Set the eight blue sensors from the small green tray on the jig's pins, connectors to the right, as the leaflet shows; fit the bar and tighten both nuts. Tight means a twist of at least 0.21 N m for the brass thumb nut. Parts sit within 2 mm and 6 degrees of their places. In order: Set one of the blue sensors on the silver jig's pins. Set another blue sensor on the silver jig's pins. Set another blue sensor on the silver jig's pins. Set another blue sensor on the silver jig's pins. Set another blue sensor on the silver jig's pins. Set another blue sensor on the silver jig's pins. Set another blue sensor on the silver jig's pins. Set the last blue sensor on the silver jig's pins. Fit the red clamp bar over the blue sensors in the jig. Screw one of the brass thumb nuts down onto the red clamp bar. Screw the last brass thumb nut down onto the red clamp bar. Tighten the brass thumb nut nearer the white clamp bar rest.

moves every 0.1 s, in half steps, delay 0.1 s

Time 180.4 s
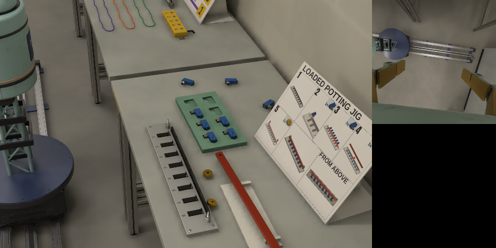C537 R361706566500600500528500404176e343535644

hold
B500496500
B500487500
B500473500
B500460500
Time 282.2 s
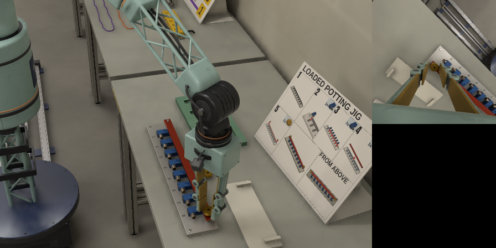C537 R524758501500600500415500552037e448616572

R500500500500420500500
R500500500500420500500
R500500500498420501500
R500500500498420501500
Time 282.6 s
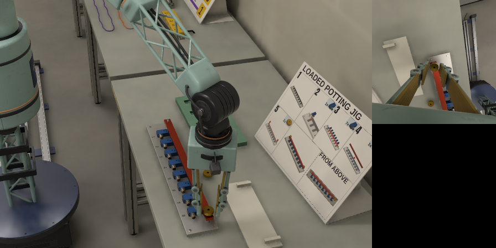C537 R524758501501600500400501502037e448617572

R501500502500422500500
R500500500500422500500
R500500500500420500500
R500500500500420500500
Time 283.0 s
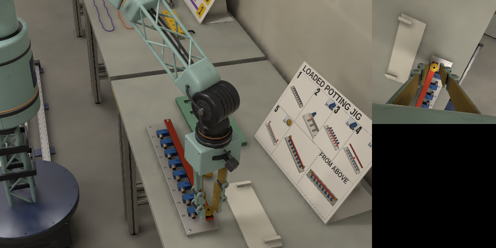C537 R524758501500600500416500446037e448616572

R500500500500420500500
R500500500500420500500
R500500500500420500500
R500500500500420500500
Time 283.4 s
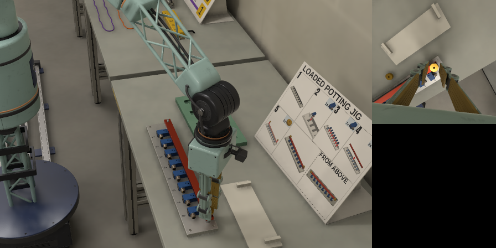C537 R524758501500600500462500407037e448616572

R500500500500420500500
R500500500500420500500
R500500500498420501500
R500500500498420501500
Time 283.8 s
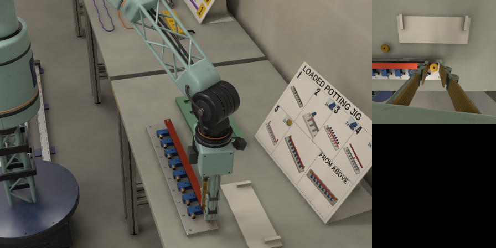C537 R524758501500600500529500404037e448617572

R500500500500420500500
R499500498500420500500
R500500500500420500500
R501500502500420500500
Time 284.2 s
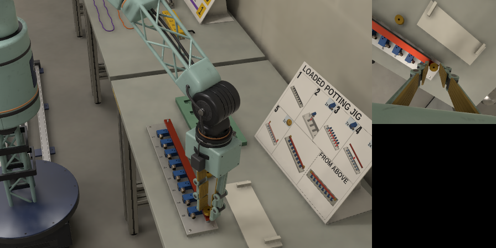C537 R524758500500600500578500438037e448617572

R500500500500422500500
R500500500500420500500
R500500500500420500500
R500500500500420500500
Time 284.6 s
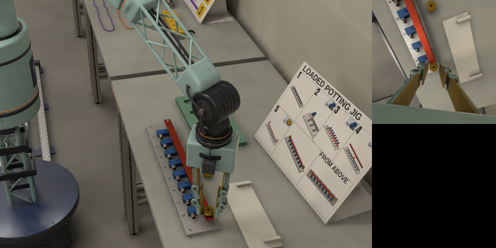C537 R524758501500600500599500485037e448617572

R500500500500420500500
R500500500500420500488
R500500500500438500500
R500500500500466500500
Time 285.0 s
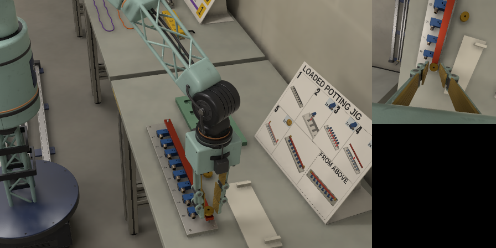C537 R524758501500600500590500544037e448617572

R500500500
R500500500500506500500
R500500500500530500494
R500500500500558500500
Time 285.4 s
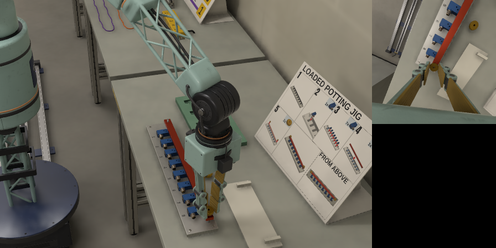C537 R523758501500600500583500556029e448617572

R500500500500574500500
R500500500500580500500
R500500500500580500500
R500500500500580500500
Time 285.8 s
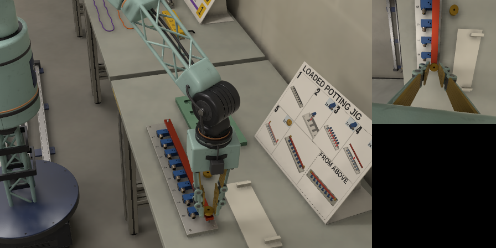C537 R523758501500600500600500509029e448617572

R500500500500580500500
R500500500500580500500
R501500502499580498500
R501500502499580498500
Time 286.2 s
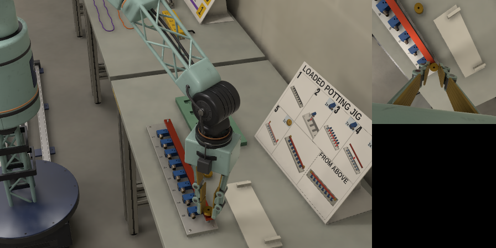C537 R523758501500600500587500451029e448617572

R500500500500580500500
R500500500502580499500
R500500500502580499500
R500500500500580500500
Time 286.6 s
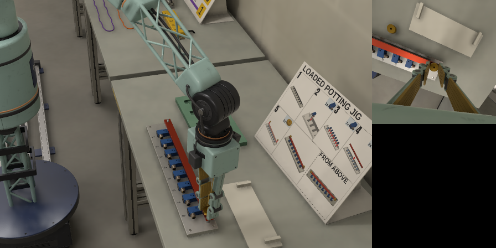C537 R523758501501600500537499407029e448616572

R502500499501580502500
R500500500500580500500
R500500500501580497500
R500500500499580498500
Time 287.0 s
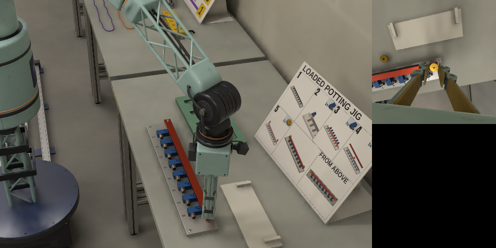C537 R523758501499600500485500401029e449617572

R500500500500580500500
R500500500501580502500
R500500500502580499500
R500498500502580499500
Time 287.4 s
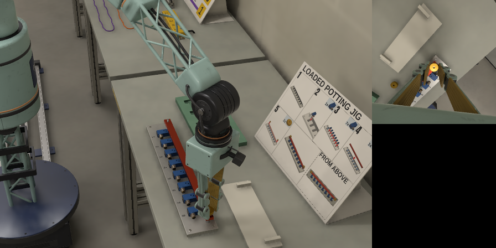C537 R523758501500600500431500427029e448617572

R500498500499580498500
R500498500500580500500
R500498500500580500500
R500498500502580499500
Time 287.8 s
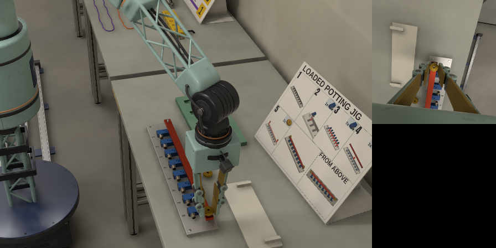C537 R523758501500600499402500479029e448616572

R500498500500580500500
R500498500500580500500
R500498500500580500500
R500498500500580500500
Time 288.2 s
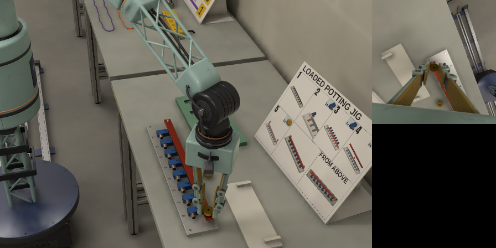C537 R523758501500600500411500545029e448617572

R500498500500580500500
R500498500500580500500
R500498500502580499500
R500498500499580498500
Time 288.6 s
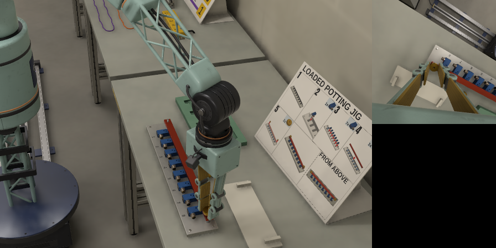C537 R523758501500600500446500584029e449617572

R500498500499580498500
R500498500500580500500
R500498500503580501500
R500498500500580500500
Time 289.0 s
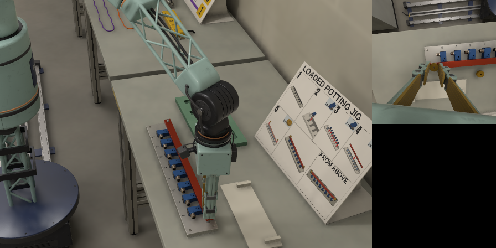C537 R523758501500600500503500600029e448616572

R500498500500572500514
R500498500500546500508
R500498500500520500500
hold
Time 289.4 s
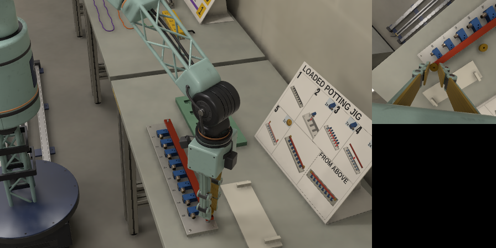C537 R523758501500600500551500586033e448617572

hold
hold
hold
R500500500500466500500
R500500500500434500500
